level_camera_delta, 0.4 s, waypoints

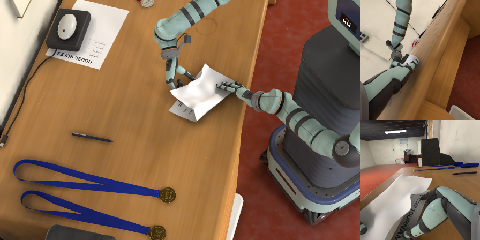R -69 1489 965, 63 66 -41, -55 1 -83, 51, tips 12 -2 104, 12 86 105, 5 37 63. L 101 1534 927, -30 95 9, 72 29 -62, 25, tips 47 -87 63, 23 -120 81, 4 -129 86. Camera 2253, -5 87 49, 100 6 0

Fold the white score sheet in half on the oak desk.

R500500500500500500501t499499499i500501500m500501499 L499500500500500500498t500500500i499501501m500501500
